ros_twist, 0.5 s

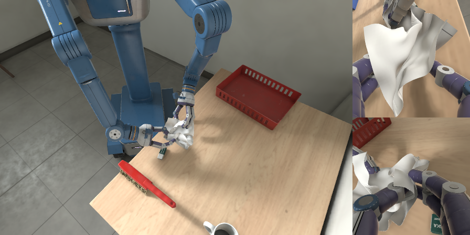R 551 176 59, 8 92 -39, 94 -20 -28, 0, tips 0 -6 146, 12 4 147, -12 4 146. L 467 230 47, 75 -32 -58, -64 -56 -52, 43, tips 0 30 146, 12 -30 147, -12 -30 146. Camera 997 153 799, -60 6 -80, 13 99 -2

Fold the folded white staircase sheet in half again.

right_twist: {linear: {x: 0.000, y: 0.000, z: 0.000}, angular: {x: 0.00, y: 0.00, z: 0.00}}
right_gripper: {position: 0.001}
right_thumb: {thumb_x: 0.000, thumb_y: 0.000, thumb_z: 0.000}
right_index: {index_x: 0.000, index_y: 0.000, index_z: 0.000}
right_middle: {middle_x: 0.000, middle_y: 0.000, middle_z: 0.000}
left_twist: {linear: {x: 0.001, y: 0.000, z: -0.001}, angular: {x: 0.00, y: 0.00, z: 0.00}}
left_gripper: {position: 0.024}
left_thumb: {thumb_x: 0.000, thumb_y: -0.015, thumb_z: 0.000}
left_index: {index_x: 0.000, index_y: 0.018, index_z: 0.000}
left_middle: {middle_x: 0.000, middle_y: 0.014, middle_z: 0.000}
